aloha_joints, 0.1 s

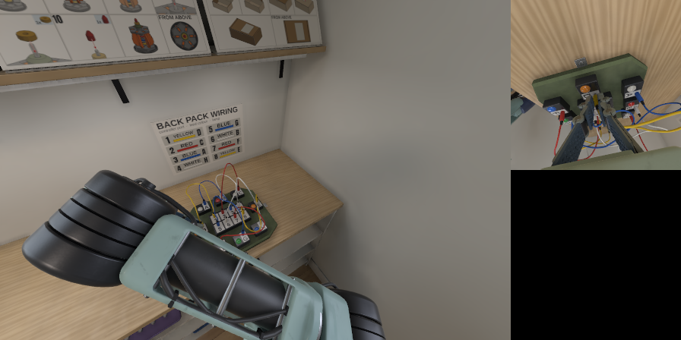R joints -80 51 -21 85 -15 66 130, 347 383 79, 31 -49 -82, 85 53 0, 11. Torso joints 380. Head 2 42. Camera 3 138 683, 74 3 -67, 4 -100 0
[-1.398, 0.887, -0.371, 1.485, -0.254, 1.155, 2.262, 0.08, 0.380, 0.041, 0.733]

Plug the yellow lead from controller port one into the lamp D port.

[-1.393, 0.911, -0.368, 1.480, -0.251, 1.138, 2.267, 0.00, 0.379, 0.041, 0.731]
